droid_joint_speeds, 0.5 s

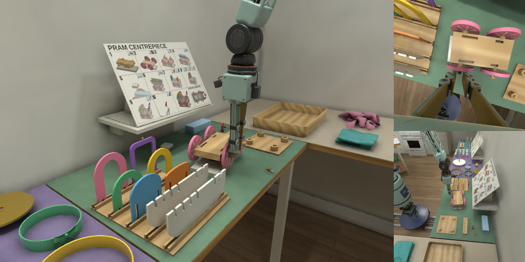R joints 1 41 120 1 18 -11, 696 -7 115, 2 1 -100, 17 -99 0, 21. Torso joints 192. Base. Camera 302 731 462, 57 -75 -34, -80 -61 0

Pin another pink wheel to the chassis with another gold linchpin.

[0.11, 0.03, -0.08, 0.03, 0.27, 0.19, 0.84, 0.000, 0.000, 0.000, 0.000]
